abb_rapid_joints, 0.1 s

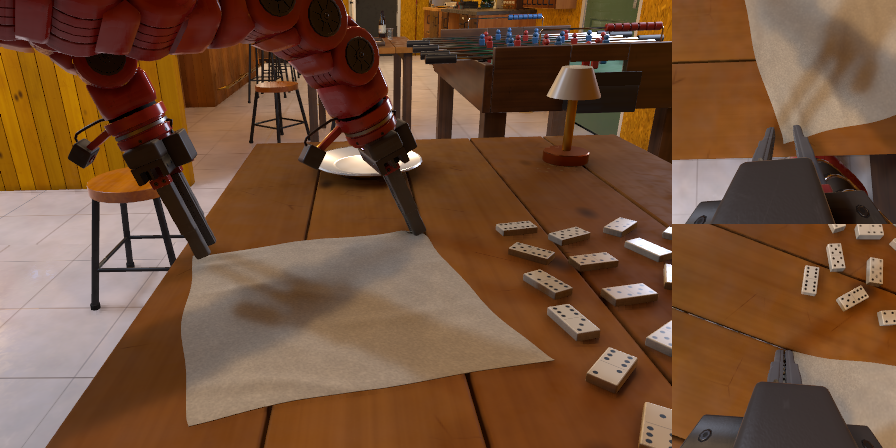R joints -24 13 21 11 21 -22 26, 692 -308 15, 35 -22 -91, -49 -87 2, 2. L joints -18 3 -27 23 -45 -28 -25, 460 -161 21, 24 -24 -94, -67 -75 2, 26. Torso joints 735. Camera 176 -720 289, 62 68 -38, 73 -68 -3
T_ROB_R: MoveAbsJ [-23.5,12.5,21.1,10.6,20.9,-22.4,25.5], vmax, fine, tool0;
T_ROB_R: g_MoveTo 1.6;
T_ROB_L: MoveAbsJ [-18.0,2.9,-27.3,23.2,-45.1,-27.5,-25.5], vmax, fine, tool0;
T_ROB_L: g_MoveTo 26.0;
Set_torso [734.8];

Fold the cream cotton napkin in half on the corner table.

T_ROB_R: MoveAbsJ [-23.6,12.6,21.0,10.4,20.7,-22.2,25.2], vmax, fine, tool0;
T_ROB_R: g_MoveTo 2.6;
T_ROB_L: MoveAbsJ [-17.0,2.8,-27.0,22.7,-44.3,-27.1,-25.2], vmax, fine, tool0;
